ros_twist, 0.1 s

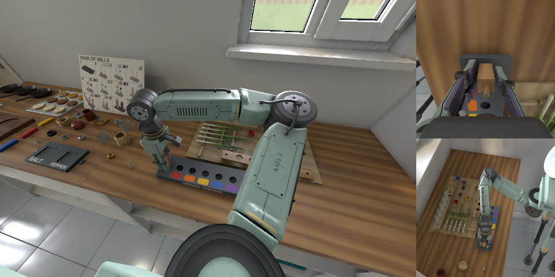R 508 261 51, 1 -1 -100, 100 1 1, 32. Base. Camera 235 20 500, 68 18 -71, 25 -97 0

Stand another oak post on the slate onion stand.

twist: {linear: {x: 0.009, y: 0.002, z: 0.151}, angular: {x: 0.00, y: 0.00, z: 0.00}}
gripper: {position: 0.032}
cmd_vel: {linear: {x: 0.000, y: 0.000}, angular: {z: 0.00}}
